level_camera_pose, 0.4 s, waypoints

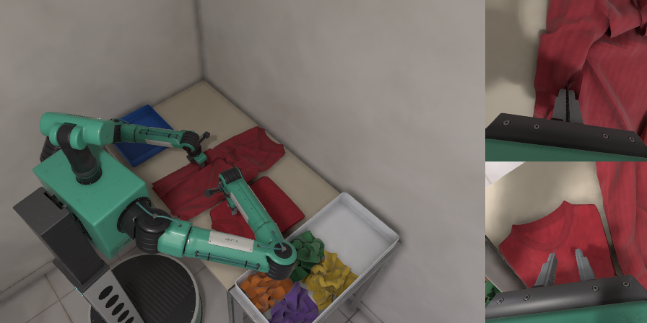R -46 1411 857, 0 100 0, -42 0 91, 34. L -200 1523 1169, 16 98 14, 64 0 -76, 3. Base. Camera 1543, 0 79 61, 100 0 0
R488853464500600500458500591034 L450881542516598514564500424003 B500500500

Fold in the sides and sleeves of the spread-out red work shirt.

R489853464499600500458500591034 L450880542517598514564500424002
